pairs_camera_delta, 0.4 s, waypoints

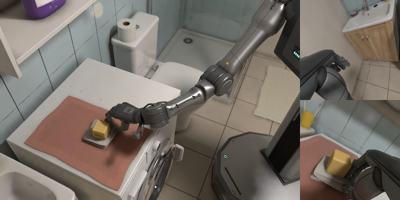R -151 115 1185, -37 54 76, -78 -62 6, 17, tips 18 39 148, 28 75 149, 8 73 149, -12 48 79, -25 47 71. L 227 445 714, -1 66 75, 95 -24 22, 114, tips 18 13 147, 25 -124 148, 5 -124 149, -15 -125 145, -33 -123 122. Camera 992, 1 -67 -75

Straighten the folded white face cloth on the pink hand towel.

R: position x=+2 y=+2 z=-1 rotation rx=+1.5 ry=-4.6 rz=-1.7 grip=-17 thumb thumb_x=+2 thumb_y=+22 thumb_z=-8 index index_x=-1 index_y=-11 index_z=-3 middle middle_x=-1 middle_y=-11 middle_z=-5 ring ring_x=+0 ring_y=+0 ring_z=-4 little little_x=+0 little_y=+0 little_z=-3 | L: position x=+0 y=+0 z=+0 rotation rx=-0.1 ry=+0.0 rz=+0.0
